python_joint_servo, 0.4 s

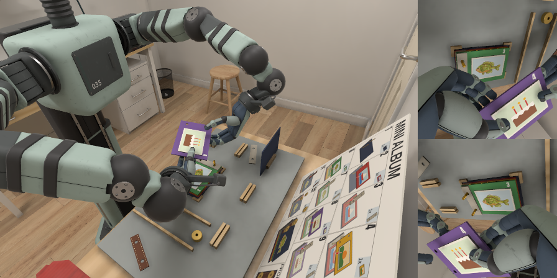R joints 105 45 55 85 28 -67 55, 471 -117 152, -28 95 12, -19 6 -98, 1, tips 13 30 104, 17 44 105, 4 43 105, -10 43 101. L joints 101 -1 52 44 53 -88 16, 483 -39 159, -73 -69 0, -1 0 100, 28, tips 12 -19 105, 18 -60 106, 3 -60 106, -10 -61 102. Torso joints 752. Base. Camera 709 -464 534, -37 68 -63, 91 42 -8
right.servo_j([1.830, 0.784, 0.960, 1.482, 0.485, -1.165, 0.965])
right.gripper.move(0.001)
right.move_thumb(0.013, 0.030, 0.104)
right.move_index(0.017, 0.044, 0.105)
right.move_middle(0.004, 0.043, 0.105)
right.move_ring(-0.010, 0.043, 0.101)
left.servo_j([1.762, -0.014, 0.901, 0.761, 0.927, -1.528, 0.284])
left.gripper.move(0.028)
left.move_thumb(0.012, -0.019, 0.105)
left.move_index(0.018, -0.060, 0.106)
left.move_middle(0.003, -0.060, 0.106)
left.move_ring(-0.010, -0.061, 0.102)
torso.move(0.752)
base.move(0.000, 0.000, 0.000)

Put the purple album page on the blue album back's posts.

right.servo_j([1.885, 0.894, 0.973, 1.687, 0.507, -0.892, 1.021])
right.move_thumb(0.012, 0.040, 0.101)
right.move_index(0.017, 0.039, 0.103)
right.move_middle(0.003, 0.040, 0.104)
right.move_ring(-0.011, 0.044, 0.101)
left.servo_j([1.834, 0.012, 0.791, 0.751, 0.806, -1.429, 0.178])
left.gripper.move(0.030)
left.move_thumb(0.012, -0.018, 0.105)
left.move_middle(0.003, -0.061, 0.106)
